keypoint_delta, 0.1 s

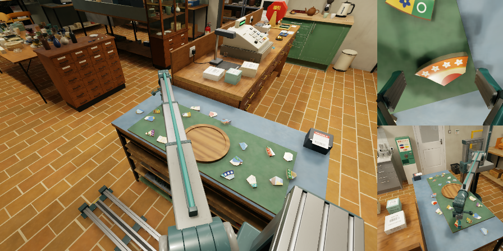R -166 763 1078, 0 100 0, -59 0 81, 96. Base. Camera 1601, 0 68 74, 100 0 0

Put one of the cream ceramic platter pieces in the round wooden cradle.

R499513501494500508506500492
